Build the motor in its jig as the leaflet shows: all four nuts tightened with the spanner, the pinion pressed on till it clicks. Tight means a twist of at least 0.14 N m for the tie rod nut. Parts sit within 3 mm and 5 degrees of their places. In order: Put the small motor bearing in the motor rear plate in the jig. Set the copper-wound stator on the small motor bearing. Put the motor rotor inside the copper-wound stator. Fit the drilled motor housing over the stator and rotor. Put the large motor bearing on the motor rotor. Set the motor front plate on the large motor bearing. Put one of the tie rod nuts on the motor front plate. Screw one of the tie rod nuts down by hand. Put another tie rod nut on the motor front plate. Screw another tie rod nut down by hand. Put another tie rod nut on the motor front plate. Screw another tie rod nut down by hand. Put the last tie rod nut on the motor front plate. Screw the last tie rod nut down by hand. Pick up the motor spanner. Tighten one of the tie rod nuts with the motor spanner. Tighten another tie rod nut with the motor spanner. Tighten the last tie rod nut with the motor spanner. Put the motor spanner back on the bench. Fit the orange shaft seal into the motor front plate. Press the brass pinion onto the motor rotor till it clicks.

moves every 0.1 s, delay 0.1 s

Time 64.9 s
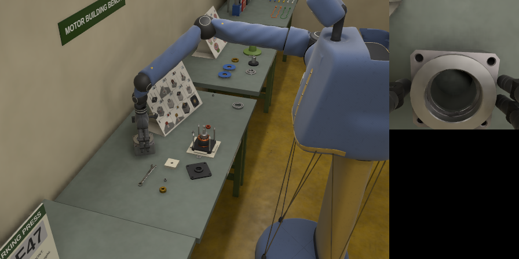C535 R432814686500600500519500402119t500428677i515570678m485570678e515680742

hold
Rt500511500i500492500m500491500
Rt500514500i500488500m500488500
Ri500488500m500488500
Rt500495500i500497500m500499500
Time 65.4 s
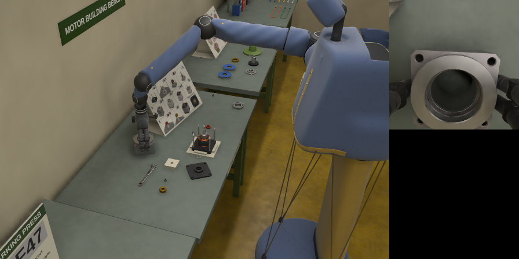C535 R432814686500600500519500402104t500436677i515563678m485563678e515680742

Rt500505501i500495501m500493501
Rt500517500i500487500m500485500
Rt500528499i500481500m500479500
Rt500526499
Rt500529498i500478499m500476499
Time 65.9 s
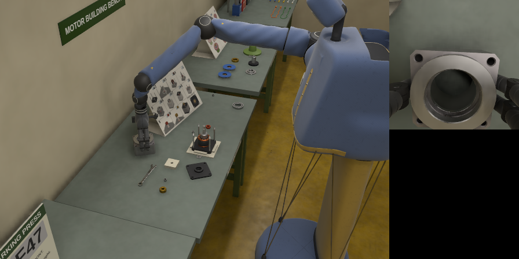C535 R432814686500600500519500402102t500436677i515561678m485561678e515680742

hold
R502494499e499498495
R504487499
R509478499500501500500
R516470499500502501500
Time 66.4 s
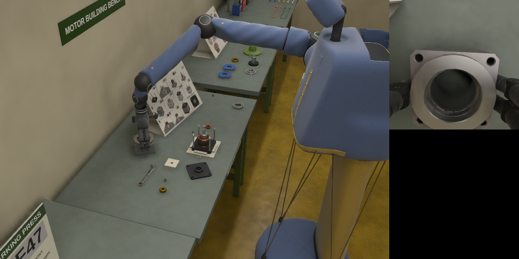C535 R433814686500600500519500402102t500436677i515560678m485561678e515678742

R526464499500503500500
R534462500500505500500
R538465500500506500500e511480523
R541467500500506499500e512481523
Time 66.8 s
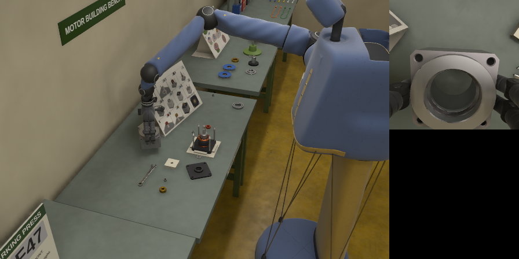C535 R442802686499600500514500401102t500436677i515560678m485560678e519669752

R542468500500505499500e513482523
R542467500500505499500e514483523
R542467500500506499500e514483521
R542467500500506499500e515482521
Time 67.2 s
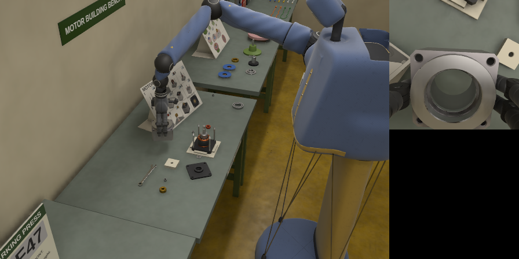C535 R460790687499600501506501400102t500436677i515560678m485560678e526660763

R542468499500506499500e515484520
R543468499500506498500e515486520
R544470499500507498500e515486519
R545474500500508499500e515488518
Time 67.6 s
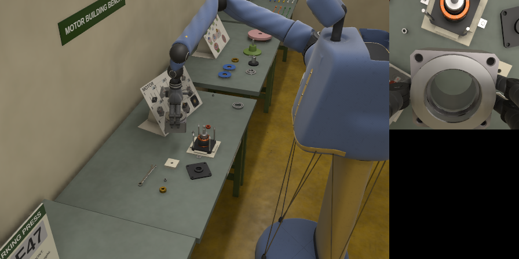C535 R478778687499600500497500400102t500436677i515560678m485560678e533653773

R546481500500510499500e514492518
R544487500500511499500e512496516
R541494500500511499500e509501514
R537500499500511499500e506505512
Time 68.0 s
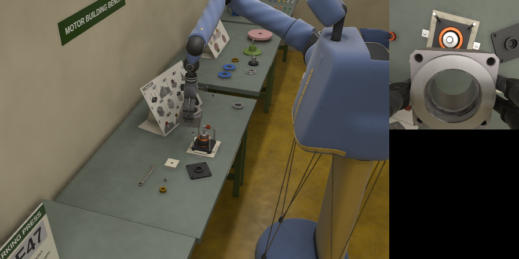C535 R496771688498600500483500402102t500436677i515560678m485560678e539649781

R531507499500510498500e503508509
R523512499500507499500e500511506
R515515499500504499500e498513504
R509514499500502499500e497513502
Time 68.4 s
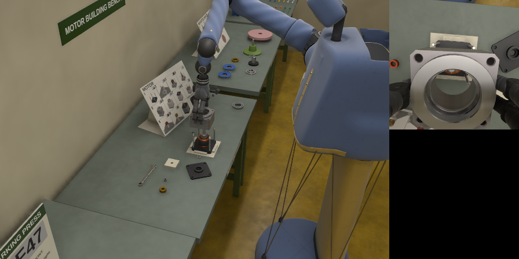C535 R509775688499600500469500405102t500436677i515560678m485560678e540652784

R504512499e497512501
R502508498e498509502
R501503498e499506501
R501498499e501502502
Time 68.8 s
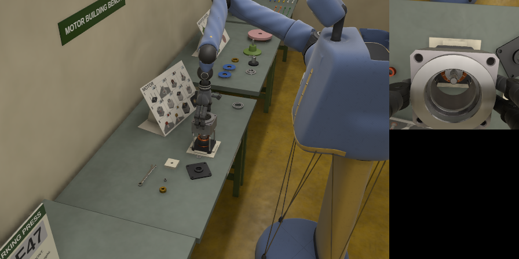C535 R512783688500600500467500405102t500436677i515560678m485560678e538657784

Re502500502
hold
hold
R501496498
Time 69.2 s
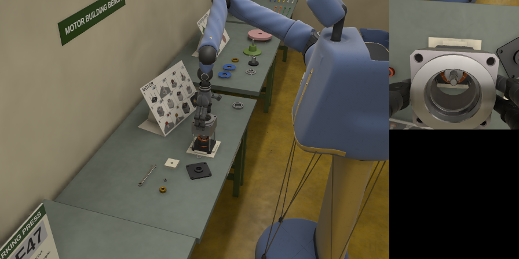C535 R512784688500600500467500405102t500436677i515560678m485560678e538657784

R501497498500501501500
R501498499
R501499499e500502501
R501500499e499504499
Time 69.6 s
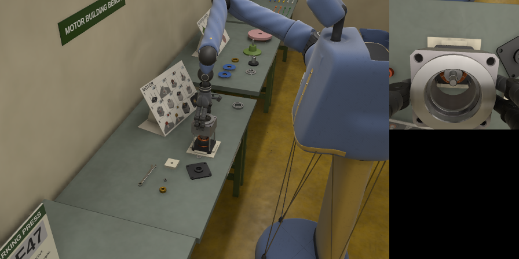C535 R512785688499600500467500406102t500436677i515560678m485560678e538658784

R501500499e500504501
R501501499e500504501
R501501499e500503501
Re501502502
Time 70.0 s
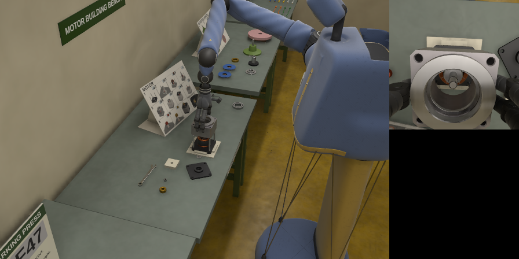C535 R512787688499600500467500406102t500436677i515560678m485560678e537659784

hold
hold
hold
R501500499
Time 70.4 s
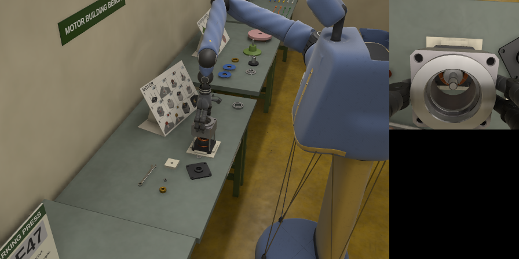C535 R512788688499600500467500406102t500436677i515560678m485560678e537660784

R500506499
R501512499e497510499
R501515498e496513499
R501518498e496516500
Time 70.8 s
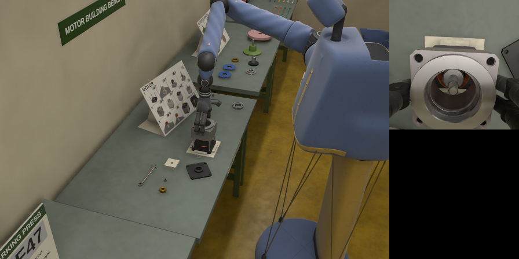C535 R511793688499600500467500406102t500436677i515560678m485560678e536662783

R501518499e497515501
R501516499e497514500
R501513499e498513501
R501510499e499510501
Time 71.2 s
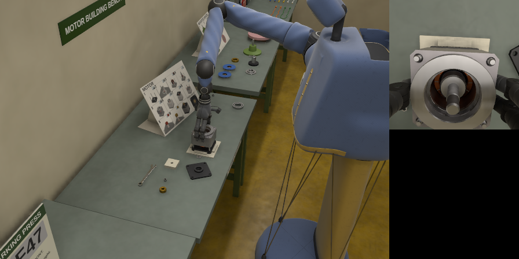C535 R511803688499600500467500406102t500436677i515560678m485560678e534669782

R501508499e499508500
R501505499e499506499
R501502499e500506501
R501499499e501504502
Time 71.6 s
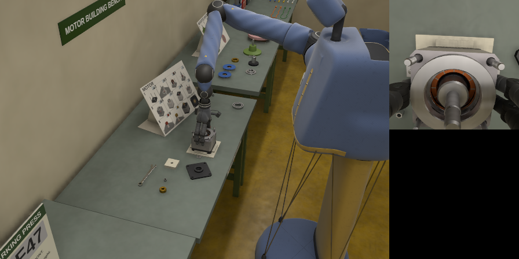C535 R511808688499600500467500406102t500436677i515560678m485560678e533673782

Re501502502
hold
hold
R501501499t500522499i500484499m500482499
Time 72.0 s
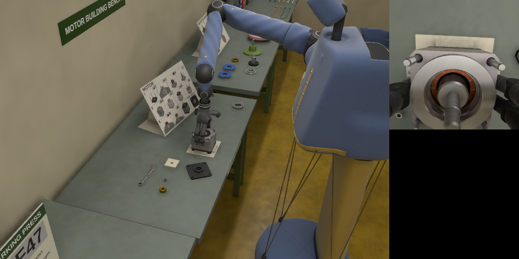C535 R511808688499600501467500406102t500436677i515560678m485560678e532673782

Rt500507500i500495500m500494500
R501499499t500499500i500501500m500501500
R501496499t500498500i500502500m500502500
R501485499t500497500i500503500m500503500e504489502
R501473499t500497500i500504500m500504500
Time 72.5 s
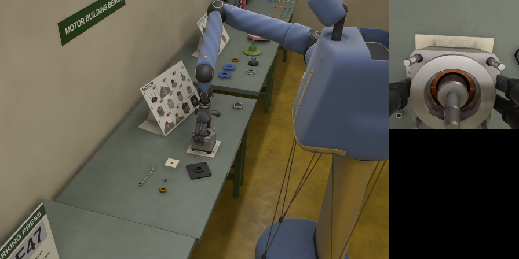C535 R511807688499600500467500406107t500433677i515562678m485563678e532673782

R502462499t500493500i500509500m500508500
R502458499t500495500i500507500
R501460499t500498500m500504500e510475505
R501469499e508480503
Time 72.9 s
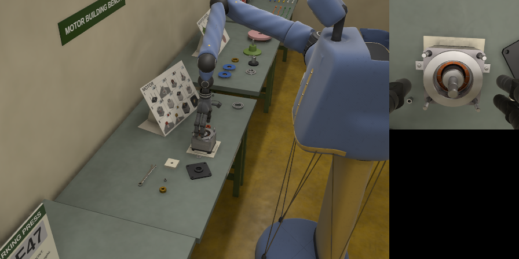C535 R512792688498600500467500406120t500427677i515570678m485570678e536664784

R500482498
hold
hold
R501499499
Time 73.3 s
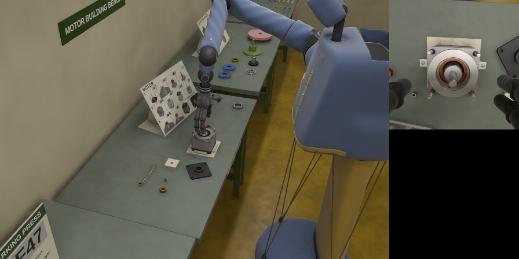C535 R511786688499600500467500406119t500428677i515570678m485570678e538658784

R502498501t500507500i500496500m500496500
R506496509t500515500i500489500m500488500
R512494519t500513500i500488500
R518494531t500507500i500488500m500488500
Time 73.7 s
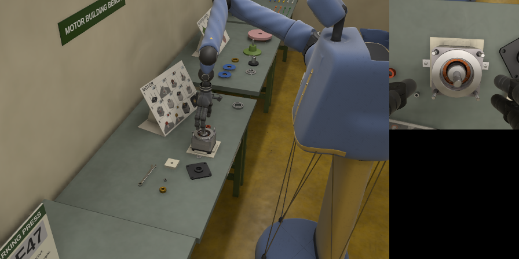C535 R513785691499600500467500406102t500438677i515563678m485563678e539658786

R523497541t500502500i500488500m500488500e532501540
R527502549t500502500i500489500m500489500e539504546
R529507552t500505500i500495500m500495500e544509549
R530512554t500508500i500496500m500496500e547515548
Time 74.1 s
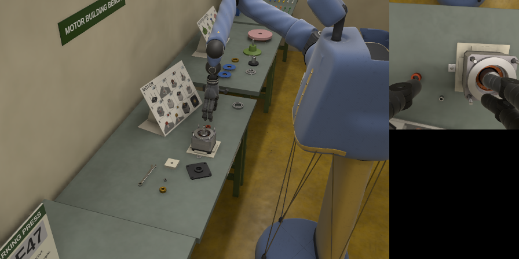C535 R523785710499600500467499406084t500443677i515550678m485549678e552658802

R529514554t500499500e551517548
R529515554t500507499i500490499m500490499e554519545
R530515554501500499500t500502500i500499500m500499500e557521543
R530515553t500513499i500493499m500493499e560522540
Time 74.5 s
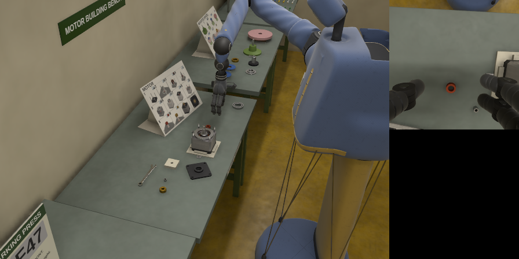C535 R535792733499600499467499406072t500449676i515544678m485543678e574664822

R529516553t500502500i500504500m500504500e564523537
R529516554e568524534
R529516554e571525530
R529515552e570525524
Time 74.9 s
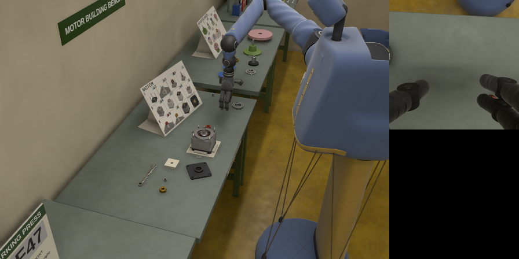C535 R548799757500600499467499406070t500453676i515546678m485546678e601674838

R529515550e571527520
R526514547e565525514
R524513543e560522510
R520512537e551522506
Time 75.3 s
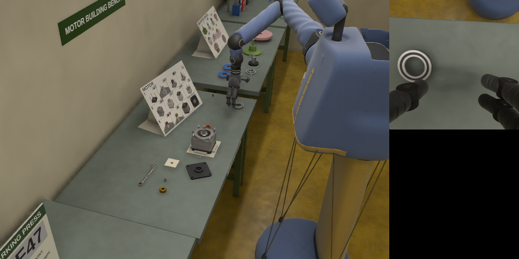C535 R559806779500600499467499406072t500452676i515547678m485547678e631685847

R517512532e542521503
R514513526e533517501
R512513520
R507513512501500500500
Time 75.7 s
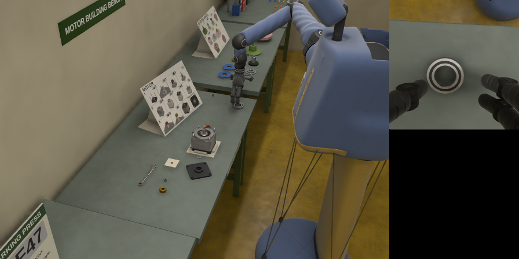C535 R566812792500600499467499406072t500452676i515547678m485547678e650693849

R504511505
R501506500
R500501499
hold
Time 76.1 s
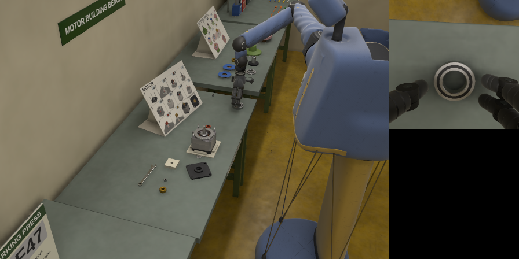C535 R567816794500600500467500406072t500452676i515547678m485547678e652694849

hold
R501504498
R501509498
R501511498
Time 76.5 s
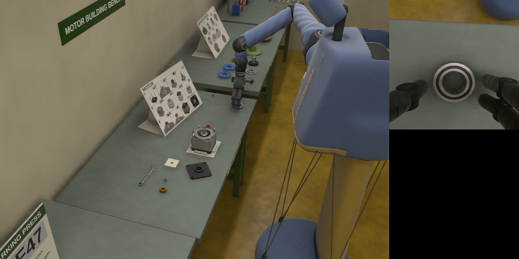C535 R567818794500600500467500406072t500452676i515547678m485547678e652695849

R501510498
R501507498
R501505499
hold
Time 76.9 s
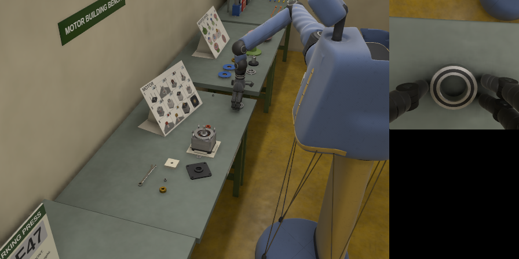C535 R567822794500600500467500406072t500452676i515547678m485547678e650695849

hold
hold
R500501499t500505493i500494493m500495493
R500503499
Rt500505493i500495493m500495493
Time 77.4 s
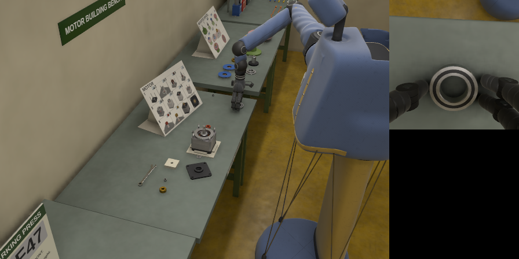C535 R567823794500600500467500406069t500453675i515545676m485545676e650695849

R501499499t500501501i500500501m500500501
Rt500505501i500497502m500498502
Rt500509501i500494502m500494502
R501498498t500510499i500492500m500492500
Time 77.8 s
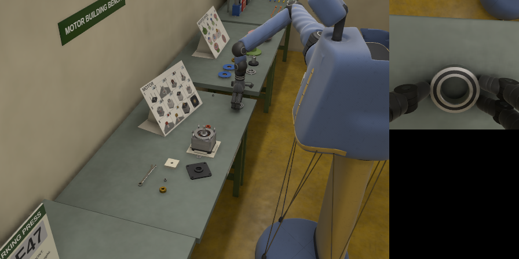C535 R567824794500600500467500406063t500457671i515542673m485542672e649695849

R501496498t500510496i500492497m500492497
R500489497t500510496
R498482495
R494478486
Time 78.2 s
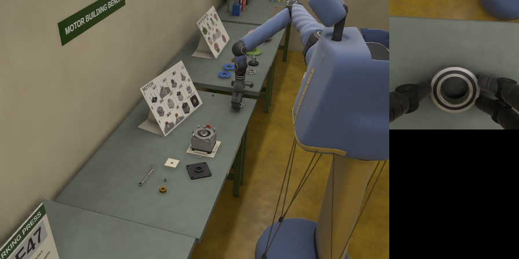C535 R567822794500600500467500406060t500458671i515540672m485540672e650695849

R490478476
R483479466e465492499
R479480459
R476480453
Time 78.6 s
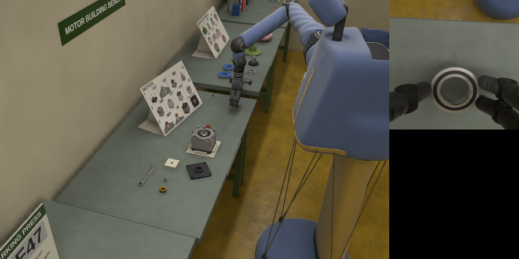C535 R563814785500600500467500406060t500458670i515541672m485540672e641692849

R474477448
R474477447
R474477447e437480481
R474477447e438479477
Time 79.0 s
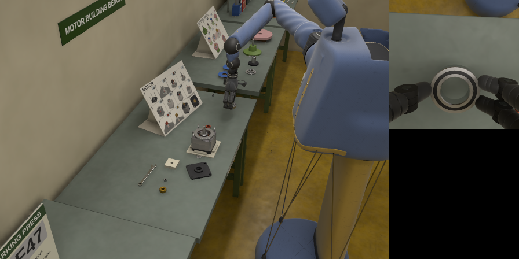C535 R552805764500600501467501406060t500458670i515541672m485540672e614686844

R473476447e440481473
R474477446e443483471
R473476447e446483468
R474477447e449483466
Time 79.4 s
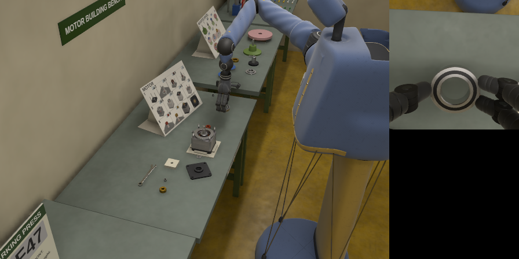C535 R540796742500600501467501406060t500458670i515541672m485540672e585676831

R474477447e452483464
R474477447e456484463
R474478448e459482461
R475482450e463472458
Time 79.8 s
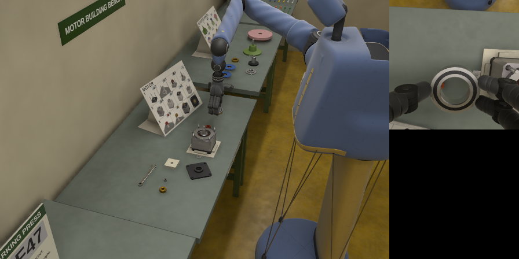C535 R528787719500600501467501406060t500458670i515541672m485540672e562668814

R477487453e467474458
R479492455e471487464
R480496460e475498470
R484502468e479504475
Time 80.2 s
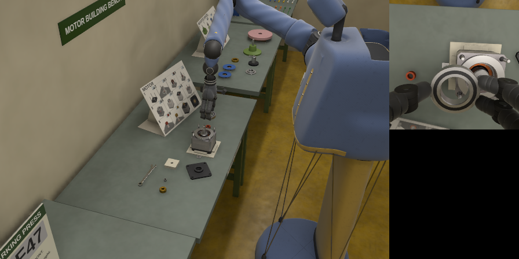C535 R518782699500600501467501406060t500458670i515541672m485540672e546658795

R489509477e484509483
R495517487e489514491
R499523494e493517498
R500523497
